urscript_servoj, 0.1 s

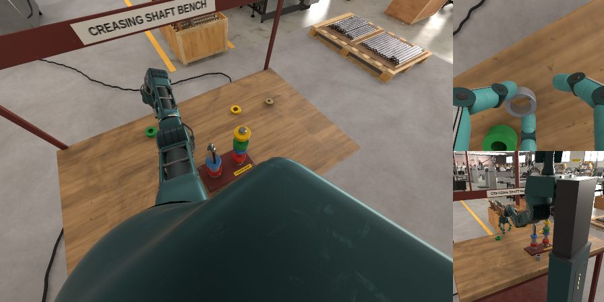R joints 30 57 46 27 -67 134, 659 -285 39, 9 -5 -99, -98 -20 -7, 48, tips 0 -24 152, 35 20 153, -28 16 154. Torso joints 566. Base. Camera 71 -51 643, 31 -38 -87, -78 -63 0
servoj([0.5291, 0.9863, 0.8025, 0.4787, -1.1706, 2.3425])
rq_move(173)
set_thumb([0.000, -0.024, 0.152])
set_index([0.035, 0.020, 0.153])
set_middle([-0.028, 0.016, 0.154])
set_torso([0.566])
set_base([0.000, 0.000, 0.0000])

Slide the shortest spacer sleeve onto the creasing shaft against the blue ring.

servoj([0.5161, 0.9660, 0.8480, 0.5931, -1.2342, 2.1036])
rq_move(198)
set_thumb([0.000, -0.014, 0.148])
set_index([0.036, 0.020, 0.153])
set_middle([-0.014, 0.008, 0.149])
